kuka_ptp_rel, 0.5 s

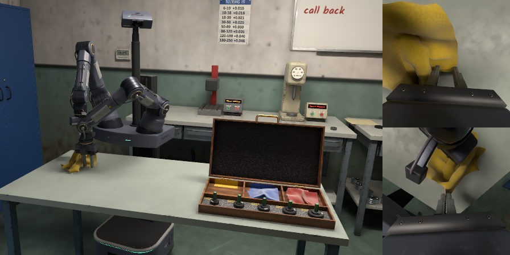R joints -38 31 -24 121 -12 37 -28, 369 -118 136, 0 1 -100, 81 -59 0, 2. L joints -8 68 24 89 -51 52 -109, 444 -22 14, -10 -2 -99, -16 99 0, 32. Torso joints 597. Base. Camera 1759 1027 636, -91 -33 -24, -35 94 3

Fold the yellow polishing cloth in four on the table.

R: PTP_REL {A1 -0.03, A2 -0.09, A3 -0.03, A4 0.04, A5 -0.03, A6 0.05, A7 0.00}
R: GRIP(0.5)
L: PTP_REL {A1 -0.24, A2 -0.05, A3 -0.15, A4 0.08, A5 -0.10, A6 0.07, A7 0.26}
L: GRIP(23.1)
